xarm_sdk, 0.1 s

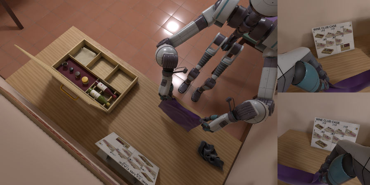R 819 -162 1139, -11 43 -90, 99 -3 -14, 0, tips 21 49 154, 30 63 155, 5 62 155. L 826 91 1138, -13 -42 -90, -99 3 13, 0, tips 21 -49 154, 30 -64 155, 6 -62 155. Base. Camera 1336 -141 2197, -37 -17 -91, -58 81 8
right.set_servo_cartesian([818.7, -162.0, 1138.9, -171.2, -25.0, 84.6])
right.set_gripper_position(0)
right.move_thumb(20.8, 49.2, 154.1)
right.move_index(29.7, 63.1, 155.0)
right.move_middle(5.5, 61.7, 154.8)
left.set_servo_cartesian([826.2, 91.4, 1138.0, 171.5, -24.7, -88.1])
left.set_gripper_position(0)
left.move_thumb(21.0, -49.2, 154.3)
left.move_index(30.3, -63.6, 155.2)
left.move_middle(6.3, -62.0, 154.5)
base.move(0.0, 0.0, 0.0)

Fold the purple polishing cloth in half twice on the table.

right.set_servo_cartesian([818.8, -162.1, 1138.6, -171.1, -25.0, 84.6])
right.move_thumb(22.9, 65.3, 148.8)
right.move_index(29.0, 52.3, 151.4)
right.move_middle(6.0, 56.9, 152.8)
left.set_servo_cartesian([826.2, 91.5, 1138.0, 171.5, -24.7, -88.0])
left.move_thumb(22.7, -65.5, 148.8)
left.move_index(28.7, -52.1, 150.6)
left.move_middle(6.6, -58.1, 152.4)
base.move(0.0, 0.2, 0.0)
